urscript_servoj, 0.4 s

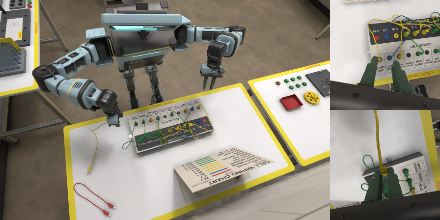R joints 140 51 -99 107 -80 88 -25, 508 -252 199, 10 2 -99, -98 17 -9, 12. L joints 139 65 -82 122 -85 87 -141, 474 266 282, 40 -15 -90, -34 -94 0, 28. Torso joints 378. Base. Camera 912 -181 1056, -42 20 -88, 31 95 7
servoj([2.4367, 0.8897, -1.7361, 1.8673, -1.3919, 1.5402, -0.4330]) # right
rq_move(228) # right
servoj([2.4286, 1.1264, -1.4335, 2.1349, -1.4755, 1.5244, -2.4534]) # left
rq_move(191) # left
set_torso([0.378])
set_base([0.000, 0.000, 0.0000])

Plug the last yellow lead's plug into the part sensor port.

servoj([2.4300, 0.8113, -1.7217, 1.8841, -1.3961, 1.5918, -0.6152]) # right
rq_move(255) # right
